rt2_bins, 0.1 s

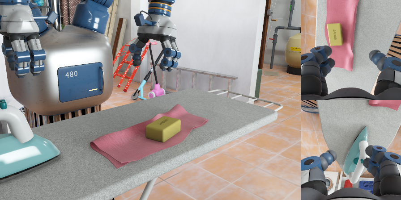R 518 -322 1084, 0 0 -100, 100 2 0, 53, tips 0 -39 116, 15 36 117, -15 37 117. L 570 -4 1061, 7 -24 -97, -96 -26 0, 70, tips 0 47 115, 15 -45 117, -15 -45 117. Camera 1160 -531 1204, -71 63 -30, 66 75 1

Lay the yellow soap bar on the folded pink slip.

1 128 128 128 128 128 128 137 128 128 128 128 128 128 128 128 128 128 128 128 128 128 128 99 128 128 128 128 128 128 128 128 128
